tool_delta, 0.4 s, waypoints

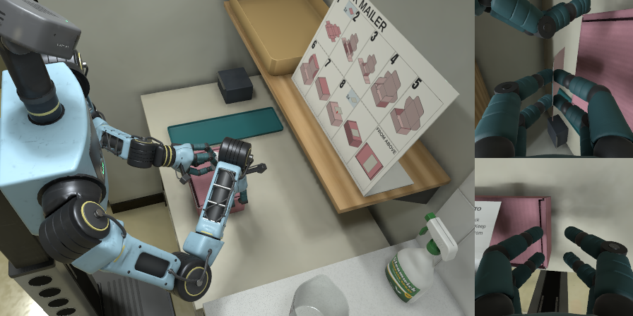R 39 964 642, 2 99 11, 32 10 -94, 24, tips 19 -20 131, 19 20 131, -19 20 131, -19 -20 131. L -21 931 737, 85 45 28, -43 89 -14, 0, tips 18 5 130, 19 -7 130, -19 -7 130, -19 5 130. Base. Camera 1906, 4 78 63, 100 -6 0

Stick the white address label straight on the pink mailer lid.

R500499500500500500499i500500500r500499500 L500514500499500500500t500494497i500512494m500511495r500490495 B500500500
